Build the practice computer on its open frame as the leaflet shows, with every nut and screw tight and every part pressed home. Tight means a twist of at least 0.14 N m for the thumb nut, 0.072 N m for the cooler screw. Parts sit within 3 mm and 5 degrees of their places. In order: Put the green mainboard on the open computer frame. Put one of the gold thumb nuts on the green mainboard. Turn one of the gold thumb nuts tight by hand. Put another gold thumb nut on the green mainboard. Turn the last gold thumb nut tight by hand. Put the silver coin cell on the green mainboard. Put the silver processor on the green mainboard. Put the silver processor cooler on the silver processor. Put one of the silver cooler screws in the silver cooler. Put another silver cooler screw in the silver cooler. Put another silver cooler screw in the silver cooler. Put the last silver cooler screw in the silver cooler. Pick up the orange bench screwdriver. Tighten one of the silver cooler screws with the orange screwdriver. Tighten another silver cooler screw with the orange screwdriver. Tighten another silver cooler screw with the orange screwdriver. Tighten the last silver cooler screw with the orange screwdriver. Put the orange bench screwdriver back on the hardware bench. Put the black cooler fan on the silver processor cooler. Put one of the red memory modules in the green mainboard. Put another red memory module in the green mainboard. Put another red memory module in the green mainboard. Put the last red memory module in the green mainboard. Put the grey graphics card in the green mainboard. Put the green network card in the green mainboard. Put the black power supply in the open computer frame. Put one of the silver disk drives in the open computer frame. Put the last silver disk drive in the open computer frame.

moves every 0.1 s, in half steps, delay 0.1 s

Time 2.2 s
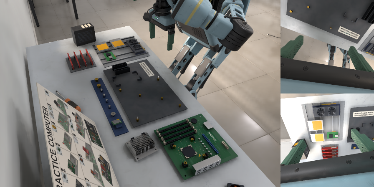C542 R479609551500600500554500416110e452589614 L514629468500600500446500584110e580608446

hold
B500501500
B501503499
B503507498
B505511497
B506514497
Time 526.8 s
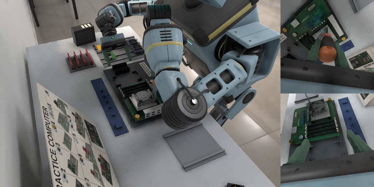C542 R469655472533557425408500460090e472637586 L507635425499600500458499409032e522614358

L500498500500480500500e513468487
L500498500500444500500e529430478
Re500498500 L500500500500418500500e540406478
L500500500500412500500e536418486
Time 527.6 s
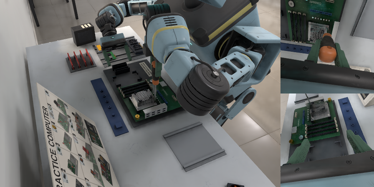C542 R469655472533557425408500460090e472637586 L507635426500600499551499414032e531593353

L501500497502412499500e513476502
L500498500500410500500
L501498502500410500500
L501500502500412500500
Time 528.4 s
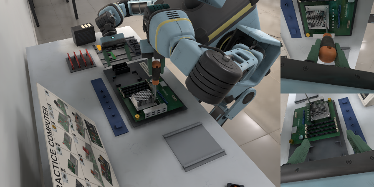C542 R469655472533557425408500460090e472637586 L507635426501600500595500532032e535584354

L500500500500410500500
L500500500500410500500e515472502
L500498500500410500500
L500498500500410500500
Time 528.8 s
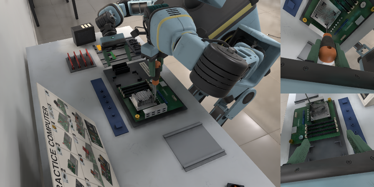C542 R469655472533557425408500460090e472637586 L507635426501600500553500584032e537578355

L503500501501410502500e507490500
L502498499501410502500
L499498498502412499500e504496500
L499500498502412499500e497508499
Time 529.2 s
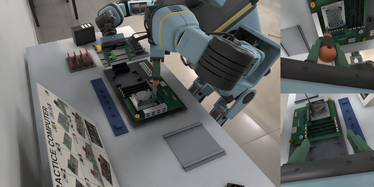C542 R469655472533557425408500460090e472637586 L507635426500600501488499599032e539576355

L500500500500410500500
L500500500500410500500e498502501
L501500502500410500500
L500500500500410500500
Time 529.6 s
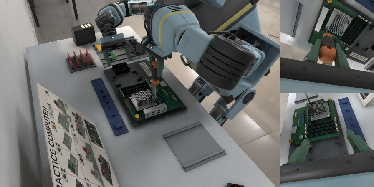C542 R469655472533557425408500460090e472637586 L507635426500600501428499570032e539576355

L500498500500432500500
L500498500500468500500
L500500500
hold
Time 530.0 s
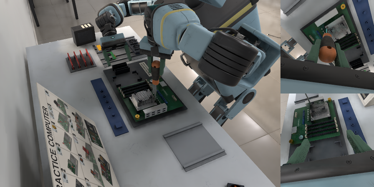C542 R469655472533557425408500460090e472637586 L507635425500600501407499536032e540574356

L500500500500500500500
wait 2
L500500500
L500502500
L500504500
L501506502
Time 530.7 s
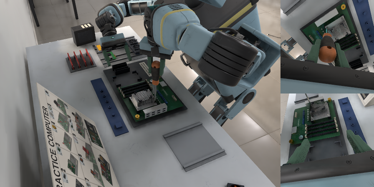C542 R469655472533557425408500460090e472637586 L507636425500600501407499536032e540574356

hold
L500504500
L499504498
L500506500
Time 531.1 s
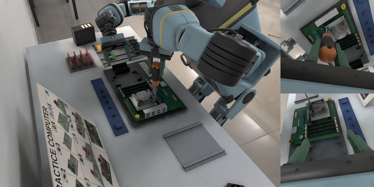C542 R469655472533557425408500460090e472637586 L507636426499600501407499536032e539575356

hold
L500504500
hold
hold
L500504500
L500506500
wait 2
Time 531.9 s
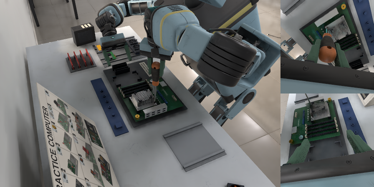C542 R469655472533557425408500460090e472637586 L507636426499600501407499536032e539575356

L500508500500512500500
L500508500500536500500
L500506500500552500500
L500506500500558500500
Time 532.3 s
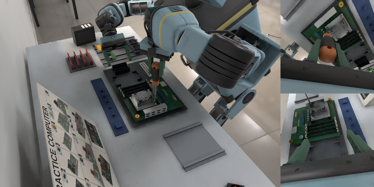C542 R469655472533557425408500460090e472637586 L507636426500600500417499556032e538577355

L500506500500558500500
L498506497502558499500
L498506497502558499500
L500506500500558500500
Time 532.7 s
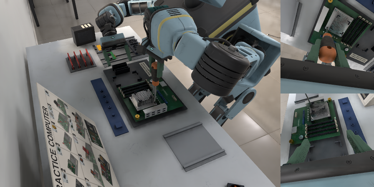C542 R469655472533557425408500460090e472637586 L507636426500600501448499586032e536581354

L501508502498558501500
L500506500500558500500
L500506500500558500500
L500506500500558500500
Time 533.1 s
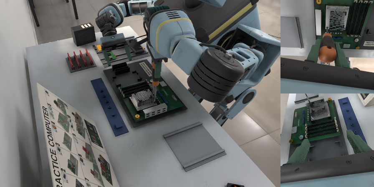C542 R469655472533557425408500460090e472637586 L507636426500600500489500599032e534585354

L500500500500496500500
hold
hold
hold
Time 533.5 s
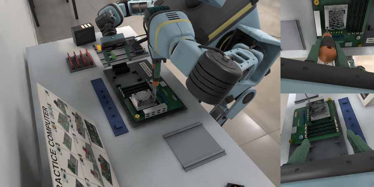C542 R469655472533557425408500460090e472637586 L507636426500600500487500599032e534585354

hold
L500494500
L500488500
L500480500
L502472499
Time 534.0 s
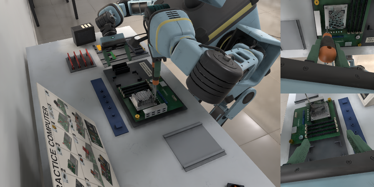C542 R469655472533557425408500460090e472637586 L507634426500600501487500599032e534584354

L502464499
L498458501
L497458507e503474512
L493464516
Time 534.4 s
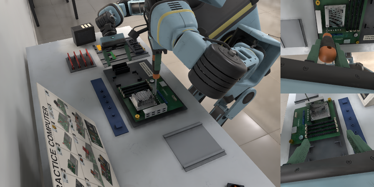C542 R469655472533557425408500460090e472637586 L507625426500600501487500599032e536580355

L487478529
L480492540
L476498545
L474500546
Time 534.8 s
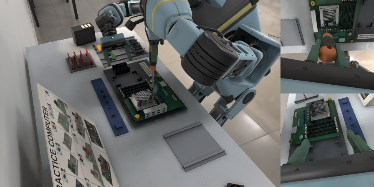C542 R469655472533557425408500460090e472637586 L503623434501600500487500599032e530577362

L476504542
L481508537
L488520526e482500520
L496532512
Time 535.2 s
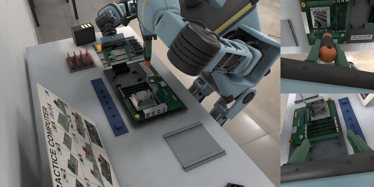C542 R469655472533557425408500460090e472637586 L499625442500600500487500599032e524576369

L499534503
L500528500
L498520501
L499514503
